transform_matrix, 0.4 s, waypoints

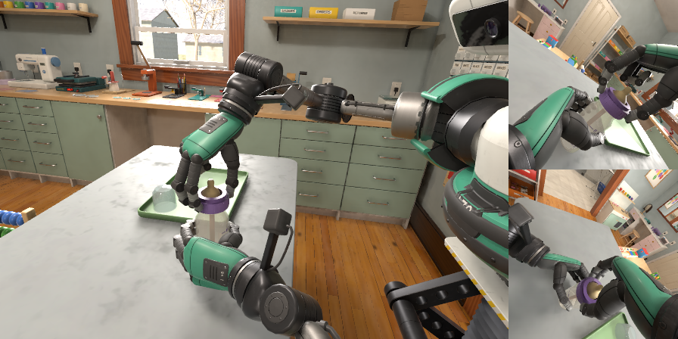R 547 23 949, 0 0 -100, 66 75 0, 50, tips 16 10 124, 24 75 125, 6 77 126, -10 43 56, -22 42 51. L 550 14 883, 23 -96 -18, -97 -23 -2, 47, tips 16 -14 124, 21 -75 125, 4 -76 125, -12 -78 121, -27 -87 110. Base. Camera 423 410 1174, 13 -91 -39, -99 -16 5
right matrix: -0.755 0.656 0.002 0.547 0.656 0.755 -0.003 0.023 -0.003 -0.001 -1.000 0.949; gripper: 0.050; thumb: 0.016 0.010 0.124; index: 0.024 0.075 0.125; middle: 0.006 0.077 0.126; ring: -0.010 0.043 0.056; little: -0.022 0.042 0.051
left matrix: 0.024 -0.972 0.233 0.550 -0.179 -0.234 -0.956 0.014 0.984 -0.019 -0.180 0.883; gripper: 0.047; thumb: 0.016 -0.014 0.124; index: 0.021 -0.075 0.125; middle: 0.004 -0.076 0.125; ring: -0.012 -0.078 0.121; little: -0.027 -0.087 0.110
base: 0.000 0.000 0.000

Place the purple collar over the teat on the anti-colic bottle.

right matrix: -0.755 0.656 0.001 0.549 0.656 0.755 -0.002 0.024 -0.002 -0.001 -1.000 0.946; gripper: 0.035; thumb: 0.017 0.032 0.121; index: 0.023 0.064 0.123; middle: 0.006 0.066 0.123; little: -0.021 0.041 0.051
left matrix: 0.033 -0.972 0.233 0.551 -0.181 -0.235 -0.955 0.015 0.983 -0.011 -0.184 0.880; gripper: 0.032; thumb: 0.016 -0.049 0.115; index: 0.020 -0.055 0.121; middle: 0.004 -0.062 0.121; ring: -0.013 -0.073 0.121; little: -0.028 -0.088 0.110
